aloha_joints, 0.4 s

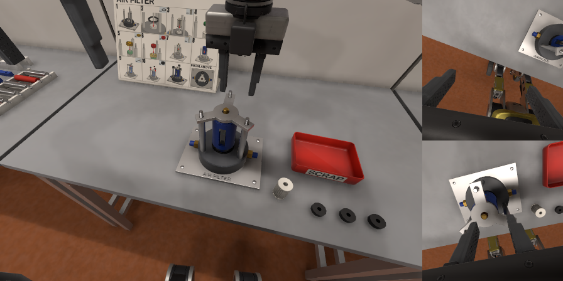R joints 104 16 -83 90 -76 101 -96, 419 -18 225, -1 0 -100, -15 -99 0, 44. L joints -15 134 43 113 -43 90 -134, 331 229 314, 0 0 -100, 0 -100 0, 110. Torso joints 401. Base. Head 5 50. Camera 117 7 419, 64 6 -77, 9 -100 0
[-0.267, 2.338, 0.752, 1.975, -0.758, 1.566, -2.340, 1.00, 1.809, 0.287, -1.447, 1.575, -1.331, 1.759, -1.667, 0.40, 0.401, 0.000, 0.000, 0.000, 0.086, 0.873]

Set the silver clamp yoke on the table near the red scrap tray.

[-0.267, 2.337, 0.752, 1.975, -0.758, 1.566, -2.340, 1.00, 1.770, 0.237, -1.476, 1.533, -1.379, 1.714, -1.674, 0.40, 0.401, 0.000, 0.000, 0.000, 0.086, 0.871]
